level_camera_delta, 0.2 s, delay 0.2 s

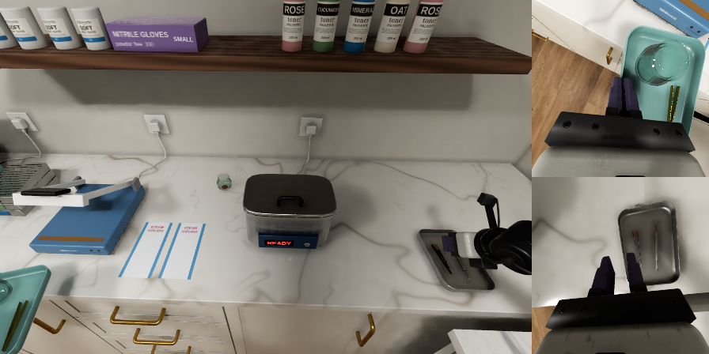R 469 524 350, 2 82 58, 100 0 -4, 22. L -601 518 171, -17 78 60, 96 1 27, 3. Base. Camera 645, 0 65 76, 100 0 0

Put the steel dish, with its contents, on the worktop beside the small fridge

R499569533500501500500 L500499500500500500497
